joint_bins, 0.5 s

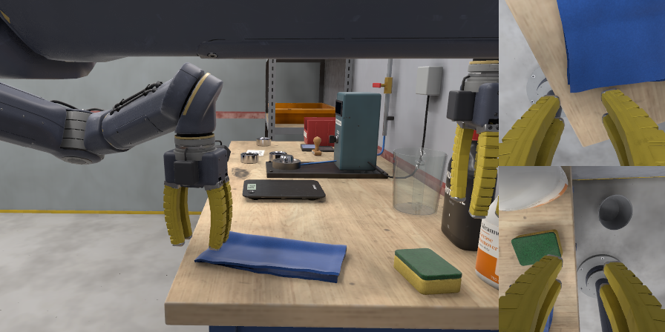R joints 89 66 -85 97 -128 115 -124, 560 -480 1058, 0 0 -100, -89 -46 0, 45. L joints 65 5 -76 107 119 -135 -14, 444 -96 950, 1 -2 -100, 34 -94 3, 45. Camera -9 -529 1217, 79 58 -22, 59 -81 0

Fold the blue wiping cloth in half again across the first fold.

128 128 128 128 128 128 128 102 90 138 173 118 83 131 69 129
